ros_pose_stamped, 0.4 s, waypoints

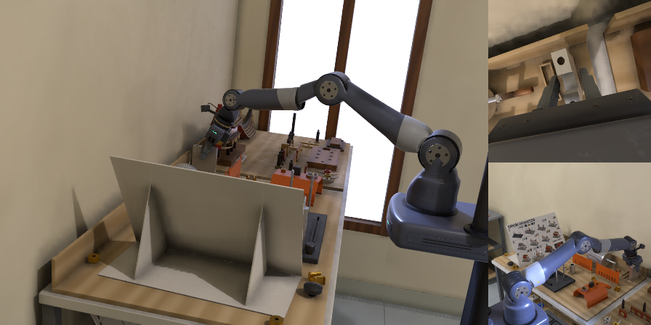R 801 -151 87, 41 0 -91, -1 -100 0, 38. Base. Camera 321 1685 634, 18 -94 -28, -97 -21 9
pose: {position: {x: 0.8013, y: -0.1508, z: 0.0874}, orientation: {x: 0.978, y: -0.004, z: 0.208, w: 0.000}}
gripper: {position: 0.0379}
base: {forward: 0.0000, left: 0.0000, turn_left: 0.000}

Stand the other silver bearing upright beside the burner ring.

pose: {position: {x: 0.8014, y: -0.1511, z: 0.0876}, orientation: {x: 0.978, y: 0.003, z: 0.209, w: -0.001}}
gripper: {position: 0.0099}
base: {forward: 0.0000, left: 0.0002, turn_left: 0.000}
